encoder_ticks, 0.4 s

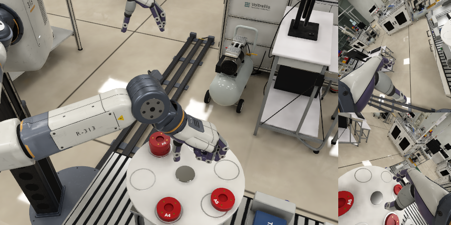R joints 58 81 -50 97 77 -63 15, 553 -486 1192, 0 0 -100, 100 0 0, 75, tips 15 1 125, 24 92 125, 7 92 126, -10 40 66, -21 39 60. L joints 111 13 -89 113 -105 94 -80, 448 -52 1289, 0 0 -100, -100 0 0, 96, tips 15 12 123, 21 -106 124, 4 -106 125, -13 -107 122, -28 -104 102. Torso joints 867. Base. Camera 451 -916 1746, 6 72 -69, 100 -9 0
2707,2965,1478,3146,2922,1333,2222,75,15,1,125,24,92,125,7,92,126,-10,40,66,-21,39,60,3315,2195,1041,3338,855,3119,1136,96,15,12,123,21,-106,124,4,-106,125,-13,-107,122,-28,-104,102,867,0,0,2048

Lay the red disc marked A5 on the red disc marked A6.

2710,2899,1482,2987,2934,1351,2103,76,15,1,125,24,93,125,7,92,125,-10,40,65,-21,39,60,3315,2195,1041,3338,855,3119,1136,96,15,12,123,21,-106,124,4,-106,125,-13,-107,122,-28,-104,102,867,0,0,2048
